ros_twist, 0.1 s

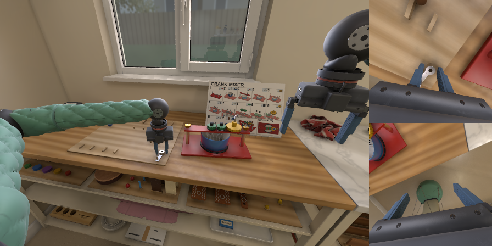R 556 -147 261, 0 0 -100, 0 -100 0, 110. L 598 329 27, 0 -1 -100, 44 -90 0, 33. Base. Camera 145 35 460, 82 33 -48, 37 -93 0

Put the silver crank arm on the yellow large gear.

right_twist: {linear: {x: 0.000, y: 0.000, z: 0.000}, angular: {x: 0.00, y: 0.00, z: 0.00}}
right_gripper: {position: 0.110}
left_twist: {linear: {x: 0.000, y: 0.000, z: 0.000}, angular: {x: 0.00, y: 0.00, z: 0.00}}
left_gripper: {position: 0.008}
cmd_vel: {linear: {x: 0.000, y: 0.000}, angular: {z: 0.00}}
